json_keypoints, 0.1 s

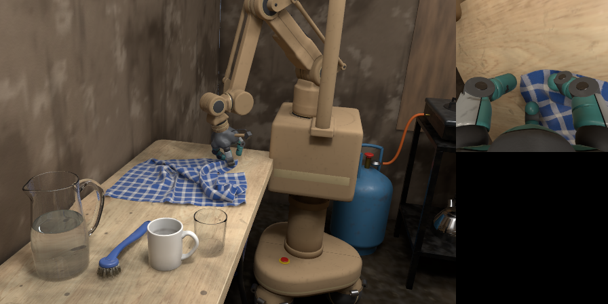R 293 279 29, -26 -27 -93, 65 67 -37, 48, tips 0 -34 120, 30 17 119, -30 17 120. Camera -14 1713 592, 20 -91 -35, -97 -23 4
{"arm": {"points": [324.0, 311.1, 140.8, 271.0, 256.4, 42.0, 315.0, 301.7, 16.7], "thumb": [0.0, -33.9, 119.7], "index": [30.0, 17.3, 119.3], "middle": [-30.0, 17.3, 119.7]}}

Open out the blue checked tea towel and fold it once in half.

{"arm": {"points": [324.1, 311.3, 138.4, 271.0, 256.5, 39.6, 315.2, 301.9, 14.3], "thumb": [0.0, -34.0, 119.0], "index": [29.5, 17.1, 119.3], "middle": [-30.3, 17.7, 120.0]}}
